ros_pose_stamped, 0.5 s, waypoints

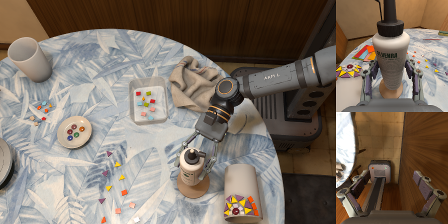R 532 -215 1015, 0 0 -100, 0 -100 0, 106. L 385 579 916, 40 88 -26, 91 -42 0, 59. Camera 367 814 1742, 10 -43 -90, -99 -10 -6
right_pose: {position: {x: 0.5321, y: -0.2152, z: 1.0154}, orientation: {x: 1.000, y: 0.000, z: -0.001, w: 0.001}}
right_gripper: {position: 0.1060}
left_pose: {position: {x: 0.3852, y: 0.5788, z: 0.9165}, orientation: {x: -0.669, y: -0.430, z: -0.511, w: 0.326}}
left_gripper: {position: 0.0593}

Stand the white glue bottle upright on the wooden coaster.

right_pose: {position: {x: 0.5318, y: -0.2156, z: 1.0155}, orientation: {x: 1.000, y: 0.000, z: 0.000, w: 0.001}}
left_pose: {position: {x: 0.3839, y: 0.5825, z: 0.8951}, orientation: {x: -0.669, y: -0.425, z: -0.514, w: 0.326}}
left_gripper: {position: 0.0516}
